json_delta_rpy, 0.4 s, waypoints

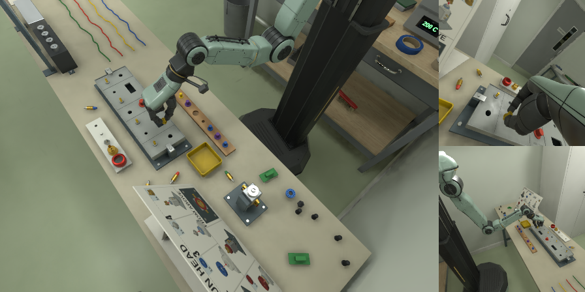R 679 56 107, 4 0 -100, 100 4 4, 0, tips 19 44 148, 22 69 149, 8 53 77, -14 51 69. Camera 744 554 799, -24 -41 -88, -90 44 4

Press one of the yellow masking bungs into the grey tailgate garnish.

{"arm": {"position": {"x": 70.7, "y": -4.6, "z": -9.4}, "rotation": {"roll": 0.3, "pitch": -0.6, "yaw": -0.1}, "thumb": {"thumb_x": 2.2, "thumb_y": 16.9, "thumb_z": -6.4}, "index": {"index_x": 2.2, "index_y": -13.6, "index_z": -4.8}, "middle": {"middle_x": 0.0, "middle_y": 1.0, "middle_z": -2.2}, "ring": {"ring_x": 0.0, "ring_y": 0.7, "ring_z": -1.3}}}
